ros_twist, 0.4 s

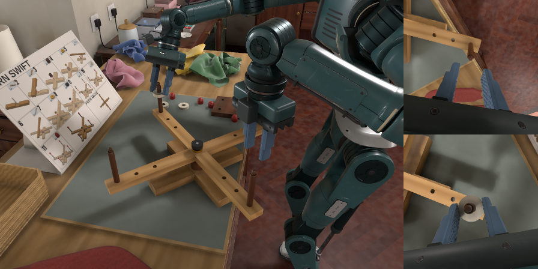R 585 97 165, 12 49 -87, 97 -24 0, 34. L 274 425 251, 0 1 -100, -72 70 0, 34. Base. Camera 272 927 645, 17 -79 -59, -98 -21 0

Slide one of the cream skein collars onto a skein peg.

right_twist: {linear: {x: 0.002, y: 0.001, z: -0.123}, angular: {x: 0.00, y: -0.01, z: 0.00}}
right_gripper: {position: 0.025}
left_twist: {linear: {x: 0.000, y: 0.000, z: 0.000}, angular: {x: 0.00, y: 0.00, z: 0.00}}
left_gripper: {position: 0.034}
cmd_vel: {linear: {x: 0.000, y: 0.000}, angular: {z: 0.000}}
